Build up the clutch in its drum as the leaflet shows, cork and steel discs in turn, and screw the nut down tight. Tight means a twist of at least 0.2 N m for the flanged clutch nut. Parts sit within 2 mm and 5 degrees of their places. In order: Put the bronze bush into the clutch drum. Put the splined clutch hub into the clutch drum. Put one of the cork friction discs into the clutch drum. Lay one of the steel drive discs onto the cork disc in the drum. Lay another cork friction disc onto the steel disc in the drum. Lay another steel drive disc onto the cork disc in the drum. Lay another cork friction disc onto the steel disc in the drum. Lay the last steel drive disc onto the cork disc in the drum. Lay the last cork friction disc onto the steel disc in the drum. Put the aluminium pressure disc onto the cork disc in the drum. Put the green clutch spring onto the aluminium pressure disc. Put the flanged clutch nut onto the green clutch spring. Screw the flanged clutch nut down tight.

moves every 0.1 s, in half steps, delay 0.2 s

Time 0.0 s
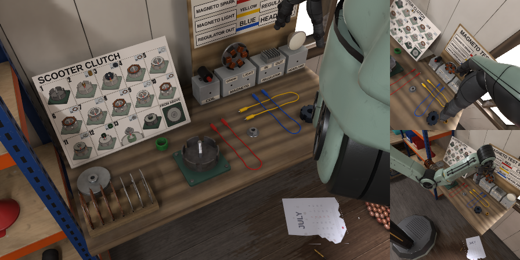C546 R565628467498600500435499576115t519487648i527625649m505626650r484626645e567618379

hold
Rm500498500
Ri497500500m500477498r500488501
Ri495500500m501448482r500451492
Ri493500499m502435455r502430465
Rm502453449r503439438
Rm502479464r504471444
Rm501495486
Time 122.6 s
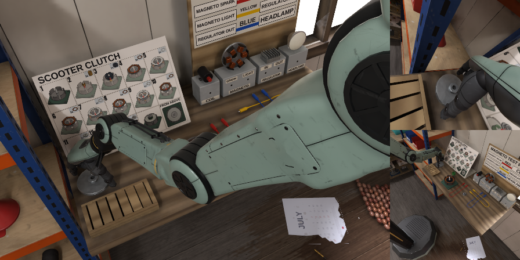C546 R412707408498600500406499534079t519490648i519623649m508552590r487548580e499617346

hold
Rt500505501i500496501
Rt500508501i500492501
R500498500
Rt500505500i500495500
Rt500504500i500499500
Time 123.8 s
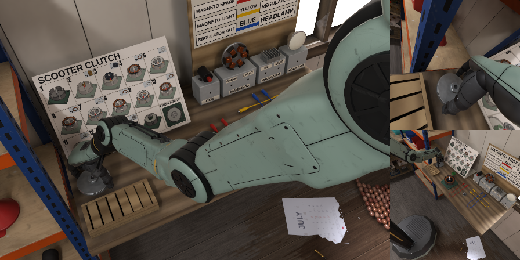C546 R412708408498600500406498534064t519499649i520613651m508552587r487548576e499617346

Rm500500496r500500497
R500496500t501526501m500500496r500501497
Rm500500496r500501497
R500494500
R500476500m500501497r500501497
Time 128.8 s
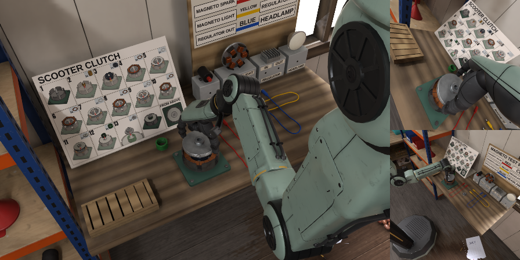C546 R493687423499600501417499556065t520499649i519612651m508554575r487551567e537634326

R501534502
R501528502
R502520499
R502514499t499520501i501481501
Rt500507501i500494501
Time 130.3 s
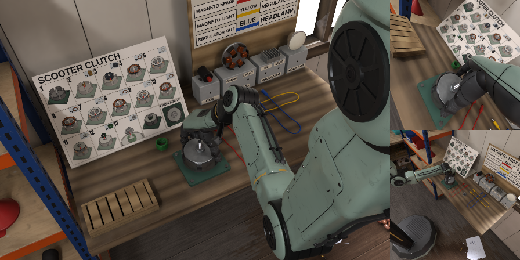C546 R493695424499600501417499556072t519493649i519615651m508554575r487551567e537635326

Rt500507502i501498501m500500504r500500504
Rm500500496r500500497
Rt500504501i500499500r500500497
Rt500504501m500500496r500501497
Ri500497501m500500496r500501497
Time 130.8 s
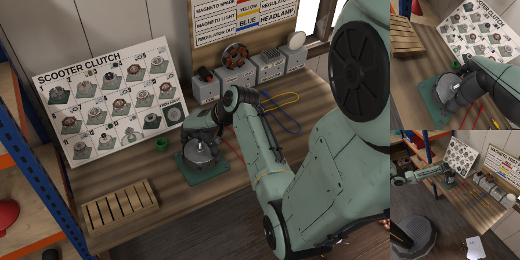C546 R493695424499600501417499556069t519496650i519615651m508552582r487549573e537635326

R500496500i501498501r500501497
R500474500t501503500i501499500m500501498r500501497
R499446498501498502500t501505501i501496501m500501500r500501499
R494426500500494500500t500511501i500490501m500501501r500500501
R485424507500488500500t501520502i501482501r500500501
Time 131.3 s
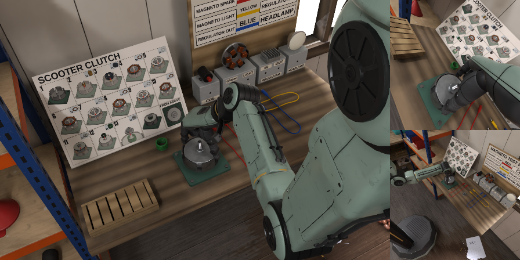C546 R493691423499600501417499556065t519499650i520612652m508553577r487551569e537635326

R460456527498486501500t500494498i499511497m500499512r500498510
R434494545498486501500t500491497i499516496r500498510
R422516551498486501500t500491497i499516496
R419522550500486500500t500503498i500503497
R420524547500486500500t500508500
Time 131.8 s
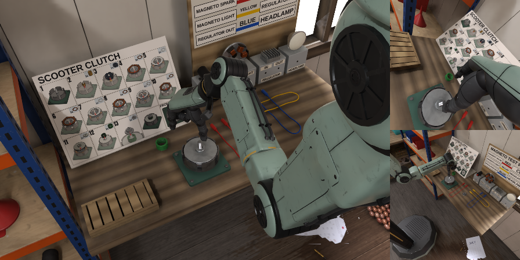C546 R483680430499600500411499546061t520501650i520609653m508552589r487549579e534632335

R424526544501488502500t500510500i500497499
R438536538501490502500t500511500i500493500
R456550528502490501500t500510500i500490500
R477546515t500503500i500489500
R495534504502498501500t500503500i500496500
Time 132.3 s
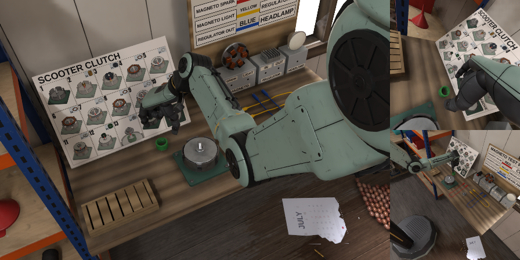C546 R463689442499600498406500535046t520513649i520605650m508552590r487549580e523621355

R501522498i500496500
R504510499t500505500i500494500m500500499r500500499
Rt500499500i499500500m500501500r500499500
R500502500t499500500i500499500m500501500
Rm500500501
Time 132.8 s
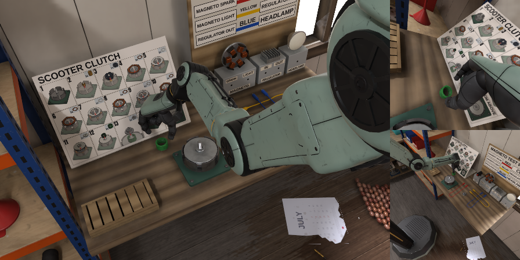C546 R462696443499600499406499533036t520519649i520594650m508552589r487549580e521618359

hold
Rm500499500r500501500
hold
hold
R503518497
R505538496499498502500
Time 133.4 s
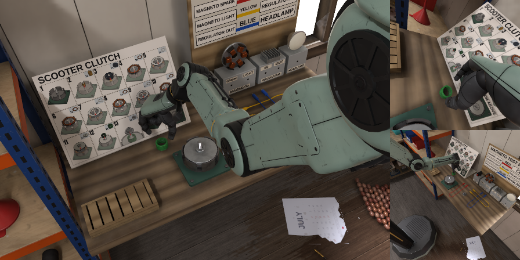C546 R462696442499600500406499534037t519518649i520595650m508552590r487549580e521618359

R506540498
R504532501
R502522499
R500510500
hold
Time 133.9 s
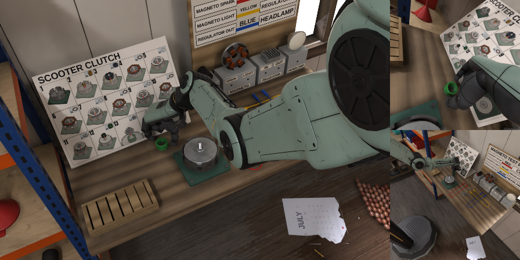C546 R463705442498600499406498533037t519518649i520595650m508552590r487549580e521616362

hold
Rt501501500i500499500
Rt501504500i500495500
Rt501505500
Rt500505500i500495500
Rt500504500i500494500
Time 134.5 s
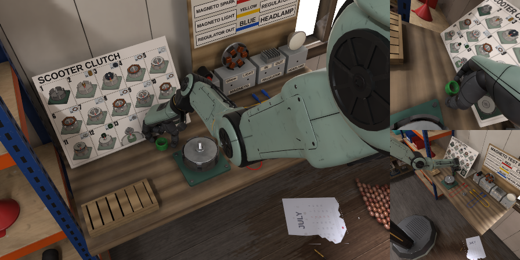C546 R463706442498600499406498533035t519519649i520593650m508552590r487549580e521616362

Rt500504500i500494500
Rt500504500i500494500
Rt499504500i500494500
Rt499504500i500494500
Rt500501500i500498500
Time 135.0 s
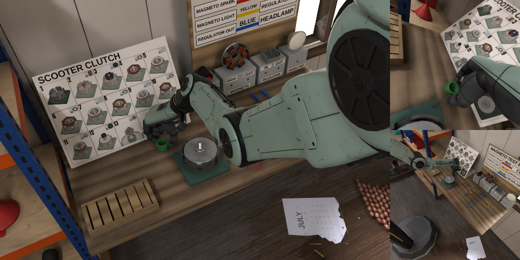C546 R463706442498600499406498533024t520526649i520585650m508552590r487549580e521616362

Rt501504499i501495499m500500499r500500499
Rt501509498i501490497m500500497r500500496
Rt501514497i502486496m500500496
Rm500500496r500500496
R500498500t501514497i502488497m500500496r500500497
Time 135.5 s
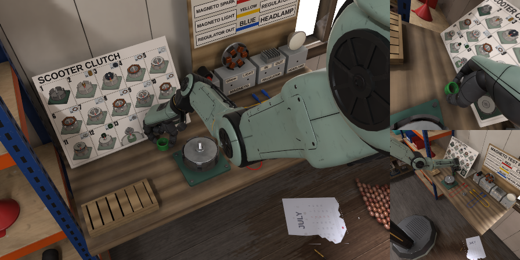C546 R463706442498600499406498533021t519527649i520581650m508552588r487549578e521616362

R500482500500502500500m500500496r500500497
R501460498500508500500m500500496r500500497
R512452492500514500500m500500496r500501497
R526458484500520500500
R534460481500522500500m500500496r500501497
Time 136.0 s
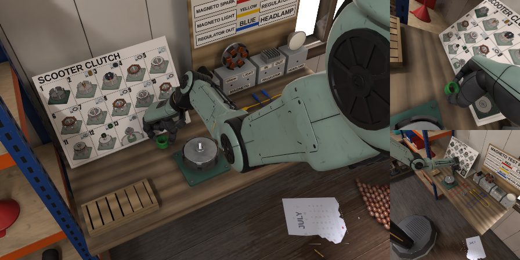C546 R463700442498600499407498537020t519528648i520581650m508552581r487549573e523621356

R540458479500524500500
R547456477499528498500t502513497m500501497r500501497
R556454470498532499500
R561450467498534501500
R565448461500536500500
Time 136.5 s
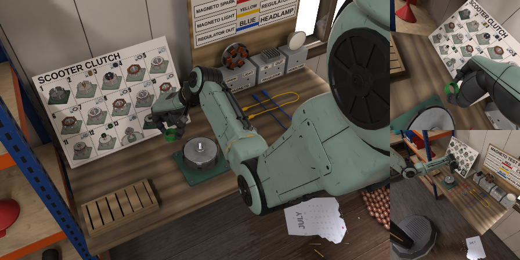C546 R474688436498600500419498558020t519528648i520581650m508553576r487551568e530630339

R568446456499536498500
R564452457498536499500
R549482468498536499500
R531512480499532498500
R514528490499522498500
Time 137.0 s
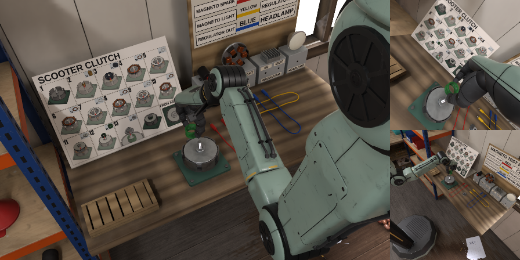C546 R490675426497600501440497580020t520528648i520581650m508553576r487551568e536635323

R503530497499512498500
R501518502
hold
R500500500
hold
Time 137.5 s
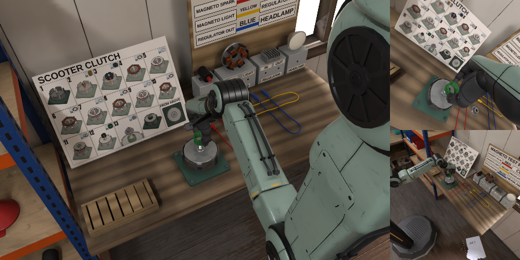C546 R494680424498600501456498590020t520528648i520581650m508553576r487551568e537636317

hold
R494518506494502495500
R490534514489502493500
R491530513489500493500
R496522507492500494500
R499512502495500497500
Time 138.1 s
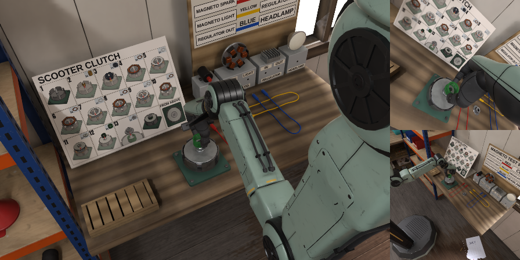C546 R493685425501600496456504590020t520528648i520581650m508553576r487551568e535635322

R499502502
R499498502
R500500500
hold
hold
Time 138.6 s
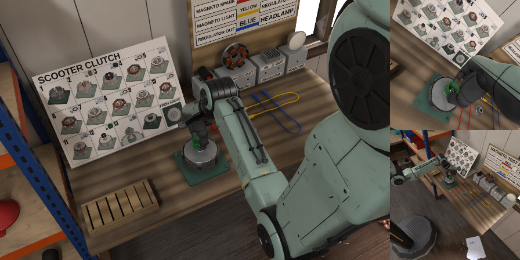C546 R493687426503600493456508590020t520528648i520581650m508553576r487551568e535635324

hold
R500504500498500499500
R501508502495500497500
R499508502496500499500
R498506501
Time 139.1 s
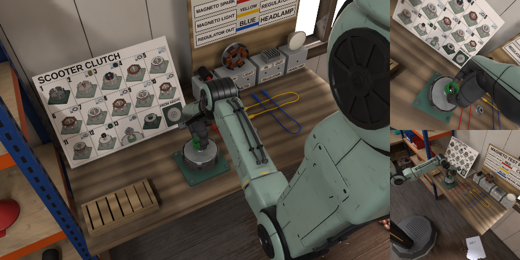C546 R493687426504600492456509590020t520528648i520581650m508553576r487551568e535635324

R501504498
R501504496
R501506496t503514498m500501500r500501500
R502506493
hold
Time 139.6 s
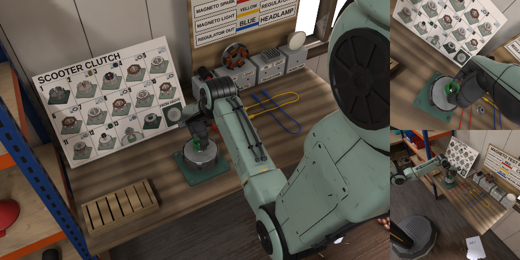C546 R493688426504599490456510589020t520528648i520581650m508553576r487551568e534634325

R502508493
R501508496504500501500
R501508498509500503500
R501508498512500507500
R501508498512500507500
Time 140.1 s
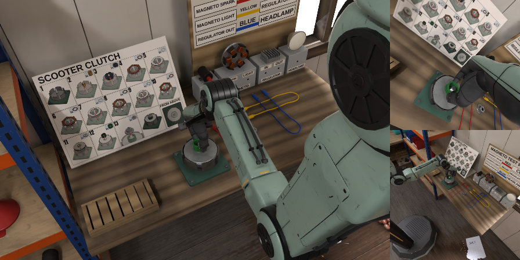C546 R493689425503600493456508590020t521528649i520581650m508554576r487552568e535635322

R501508498
hold
hold
R502498499t500513497
R502488499
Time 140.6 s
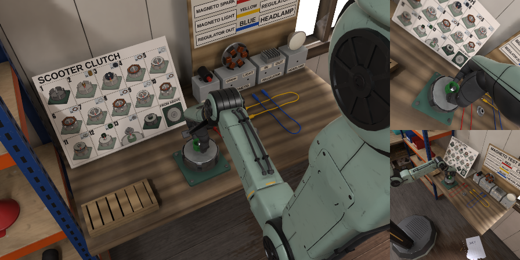C546 R493689425500600499456501590021t521528649i520581650m508554576r487552568e536636319

R502488499
hold
R500498500
hold
hold
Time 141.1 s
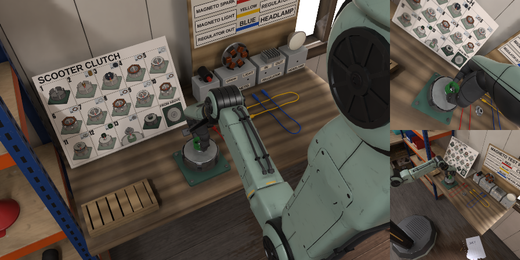C546 R494687425500600499456501590021t521528649i520581650m508554576r487552568e537636319

hold
R499498502496500499500
R495498506491500499500
R495502506494500500500
R497506503
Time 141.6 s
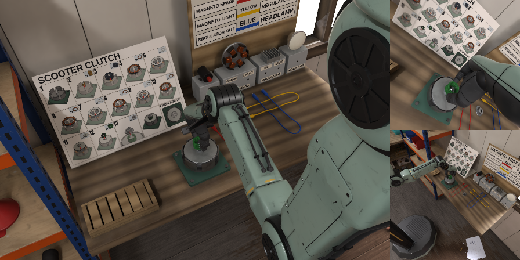C546 R493687425500600497456503590021t521528649i520581650m508554576r487552568e536636320

R500506500
R499504498
R501502496
R503502495
R503502495
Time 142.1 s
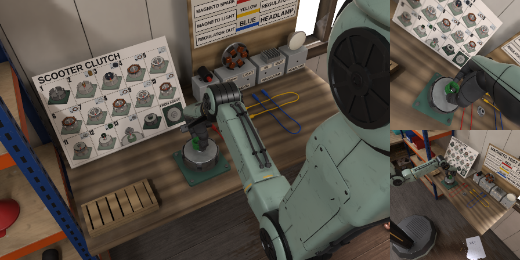C546 R493688426500600495456505590021t521528649i520581650m508554576r487552568e536635322

hold
R501500496
R501500496
R501502498505500503500
R501502498510500505500
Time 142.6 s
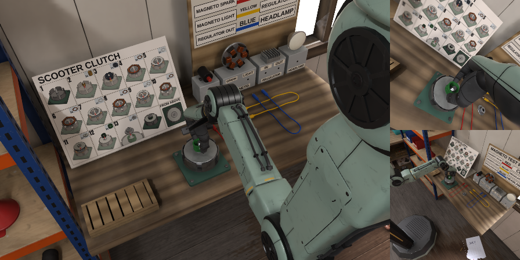C546 R493689424500600495456504590021t520528649i520581650m508554576r487552568e536636320

R501502496512500505500
R501504496510500505500
R499502498507500504500
R500502500
hold
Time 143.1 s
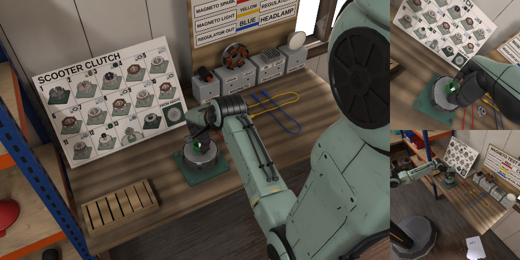C546 R493689424496600504456494590021t520528649i520581650m508554576r487552568e538636315

hold
R500502500
R501504502t500510498i501490498
R501504502t500503500i500497500
Rt500499500i500501500
hold
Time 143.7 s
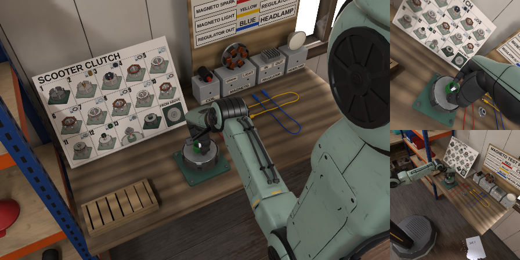C546 R493690425496600504456494590021t520528649i520581650m508554576r487552568e538636315

Ri500501500
Rt500499500i500501500
Rt500497500i500503500
Rt500495500i500506500m500499504r500499503
Rm500499507r500499506
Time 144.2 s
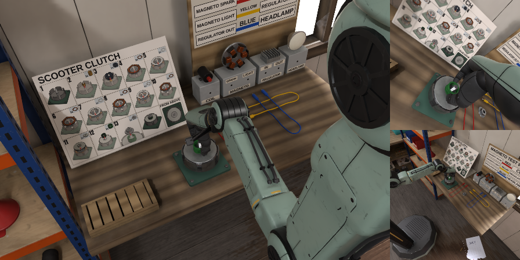C546 R493690425496600504456494590025t520525649i520584650m508554576r487552568e538636315

Rt500499500m500500507r500499506
Rm500500507r500499507
Rm500500506r500499505
Rt499500500m500499505r500498505
Rm500499503
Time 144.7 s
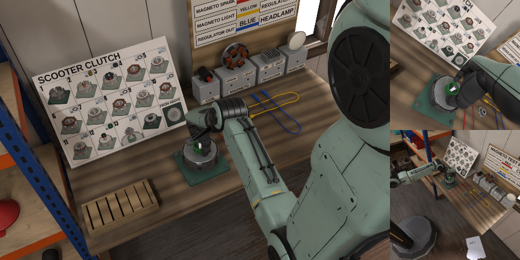C546 R493690425496600504456494590030t520522649i520589650m508553585r487550576e538636315

hold
R500496500i499500500
R500472500
R500450500m500500501
R500462500
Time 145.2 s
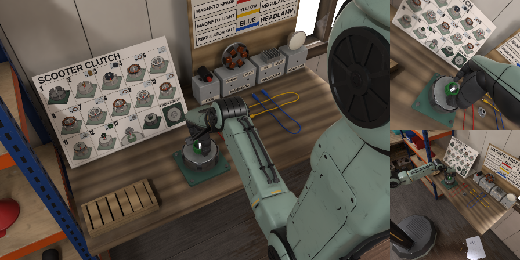C546 R493688425496600504456494590030t519522649i519590650m508552589r487548579e538636315

hold
R500500500
hold
hold
Rt500496501i500505501
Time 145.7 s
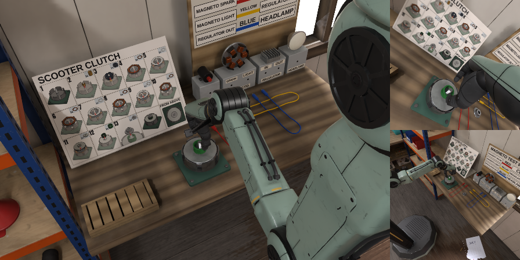C546 R493683424496600504456494590030t519522649i519590650m508552590r487548579e538636315

Rt500486502i500516502
Rt500477501i500528500
Rt501474499i501527498
Rt501478497i501519496
Rt500487497
hold
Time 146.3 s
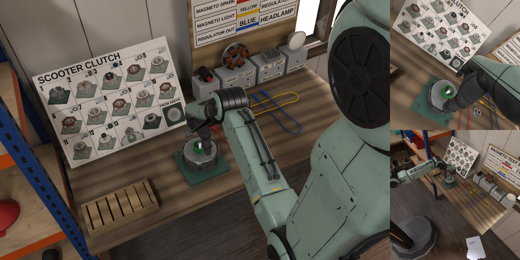C546 R493683424496600504456494590071t520496650i520620650m508552590r487548579e538636315

hold
hold
R502500501t500502501i499500500
R521502514t500509501i499496500
R542506529t500512501i500493500
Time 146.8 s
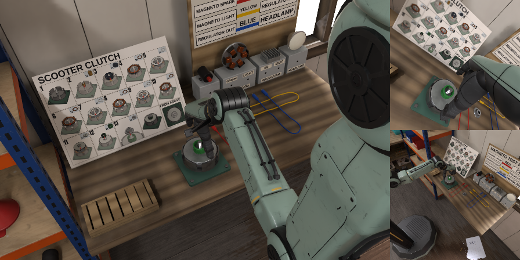C546 R493683424496600504456494590081t519487647i520622650m508552590r487548579e538636315

R563514541498498499500t500513500i500491500
R576522550t500511500i500491500
R580520555t500511500i500490500
R579518553499500498500t500509498i500489498
R578518549t500510492i500489492
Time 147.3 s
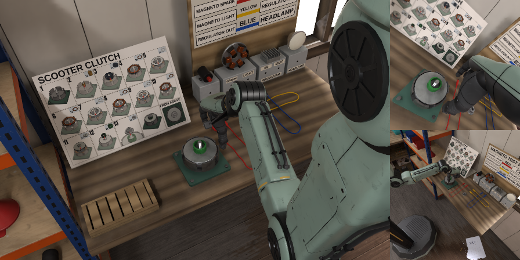C546 R506686433496600503455495589060t520503649i519611650m508552590r487548579e539635322

R575518546499500498500t501511484i501490487
R575514546499500498500t502510482i502491483
R573516547499500496500t502506488i503491488
R559532543t501506495i501495494
R541548531499500498500t501506499i501496499
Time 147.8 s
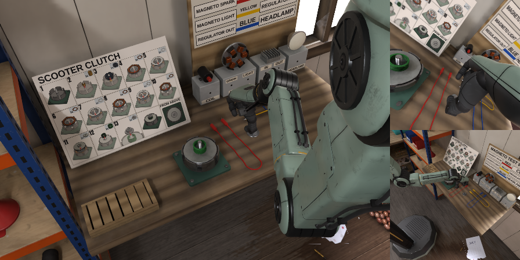C546 R528691447497600502455497589033t521520634i521593636m508552590r487548579e543632336

R522546516t500503499i500496500
R506534505
R498518499
R496506499
Rt500502500i500497499m500500498r500500499
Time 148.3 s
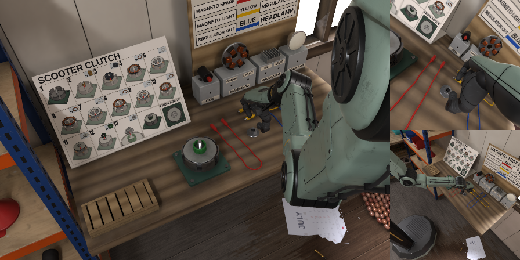C546 R538702454498600500455499589023t522527629i522584631m508552590r487548579e547628346

Ri500501500m499500500r500500501
Rt500501500i500499499m500500499r500501500
Rt500501500i500501500m500500501r500500501
hold
hold
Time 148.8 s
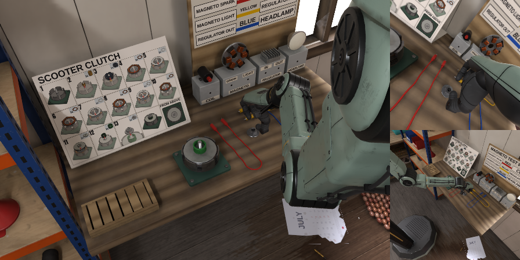C546 R538703454498600501455498589020t522529628i523583630m508552589r487548580e546628345

R499508498500508500500
R499518498500518500500
R499522498500520500500
R501520498500518500500
R501524498499512498500
R501526498
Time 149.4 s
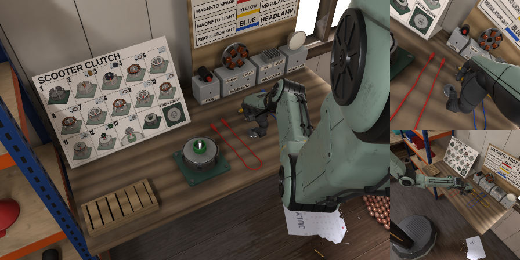C546 R538707454498600501467498595020t522529628i523583630m508552590r487548580e545629344

R502520499
R500510500
hold
R499500498
Rt500501500i500499500
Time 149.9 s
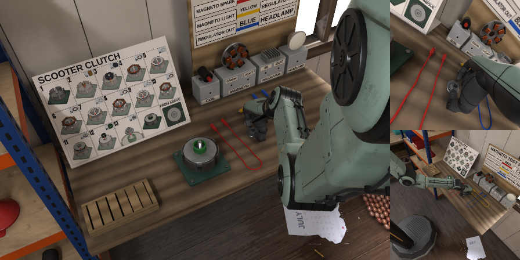C546 R538711454499600501469499595020t522529628i523583630m508552590r487548580e545628344

Rt500505500i500496500
hold
Ri500496500
Rt500502500i500496500
Ri500496500
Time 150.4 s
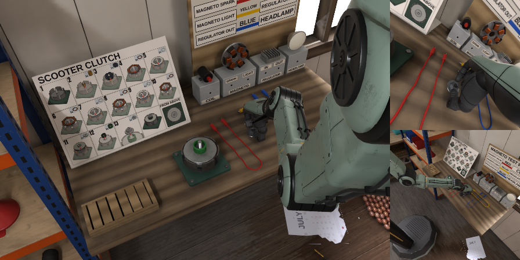C546 R538711454499600501469499595014t522533628i523580630m508552590r487548580e545629344

Ri500499500
Rt500500499i500499499m500500499r500500499
Rt501503498i501496498m500500496r500500496
Rt501505498i501494498
Rm500500496r500500496
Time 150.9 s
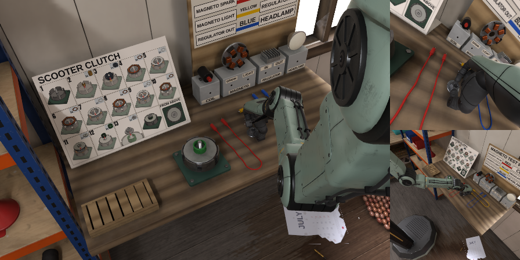C546 R538711454499600501469499595012t522534628i523578630m508552589r487548580e545629344

Rt501506498i501494498m500500496r500500497
R500496500t501507498i501494498m500500496r500500497
R500482500500494500500m500500496r500500497
R498470501500488500500i501494498m500500496r500501497
R496466499501478502500t501507498i501494498m500500496r500501497
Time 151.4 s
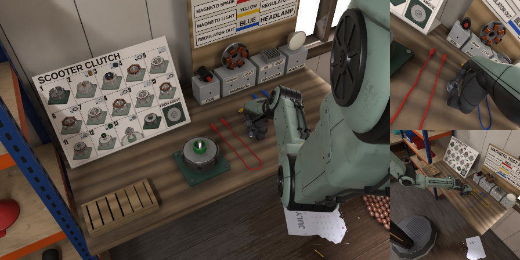C546 R538710454499600501467499594009t522536628i524575630m508552582r487548573e545629344

R492468494501468502500m500500496r500501497
R486472488500464500500
R475478480500464500500t500508497i501493498m500501498r500501498
R468482478498464501500
R464484480498464501500
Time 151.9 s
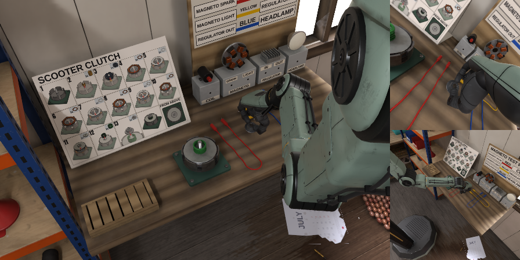C546 R535702451499600501445498583008t523536629i524574630m508552577r487550569e546628345

R465482481498464501500m500501500r499502499
R465482481498464501500
R467482481498464501500
R471480480499464502500
R471480480501464502500
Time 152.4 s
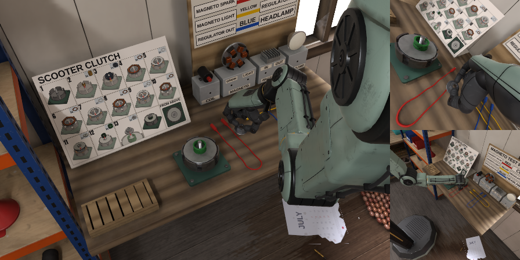C546 R526698445499600500420499559009t522536629i524574631m508554576r486552568e545628346

R469484480500464500500
R469484480498464501500
R468482478498464501500
R466482479498464501500
R466482479498464501500
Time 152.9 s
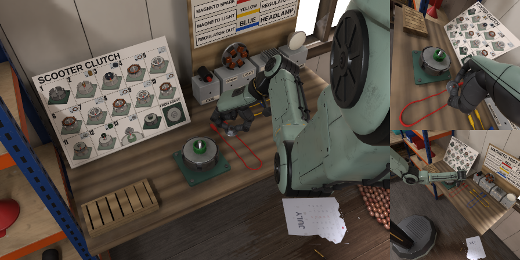C546 R517693440499600500404499528009t522536629i524574631m508554576r486552568e544626350

R469482480498464501500
R471484480498464501500
R468486478498464501500
R466484479498464501500
R466484479500464500500
